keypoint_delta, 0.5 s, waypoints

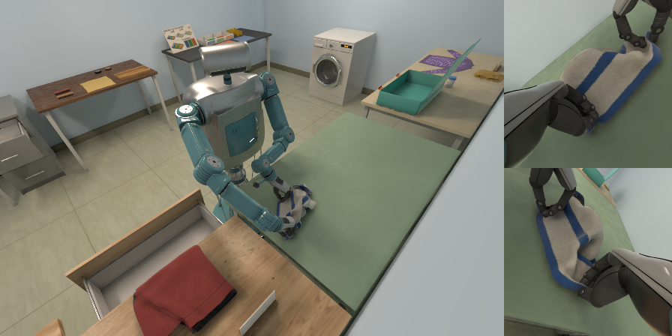R 86 930 591, 0 100 0, 89 0 45, 2, tips 16 39 123, 21 54 124, 4 57 124. L 86 930 789, 0 100 0, -96 0 30, 0, tips 15 -46 121, 25 -50 123, 4 -53 124. Base. Camera 1745, -4 67 74, 100 7 0

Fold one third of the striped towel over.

R497478501503499503496499498t503524489i499486494m500493498 L505477503502499500501499499t503483492i495514494m500506497
